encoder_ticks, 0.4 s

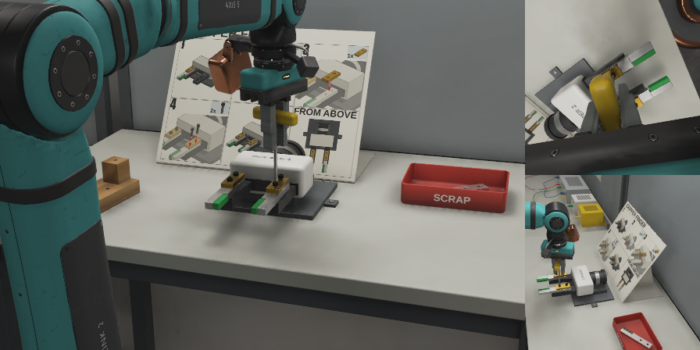R joints 11 -11 106 0 85 -75, 535 -92 154, 0 0 -100, -90 44 0, 17. Base. Camera -666 -395 536, 91 25 -34, 26 -97 -2
2172,1922,3256,2045,3013,1195,17,0,0,2048

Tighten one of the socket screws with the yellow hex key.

2172,1922,3262,2045,3007,1154,0,0,0,2048
